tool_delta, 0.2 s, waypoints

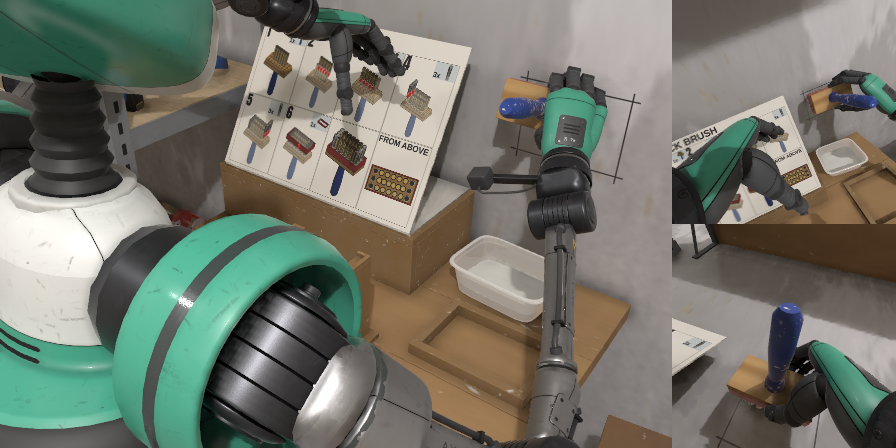R 300 368 898, 17 27 95, 18 -95 24, 54, tips 17 8 125, 20 78 125, 4 78 125, -12 78 121, -28 79 110. L 47 334 901, 39 92 -8, -63 20 -75, 96, tips 15 12 123, 21 -104 125, 4 -106 126, -12 -107 122, -28 -105 102. Base. Camera 692, -1 53 85, 100 1 0

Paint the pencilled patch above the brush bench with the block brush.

R498502499499500500485t498530495i500486498m500494498r500497500l500500500 L500500500t500500499i500498499m500500500r500500500l500500500 B500500500
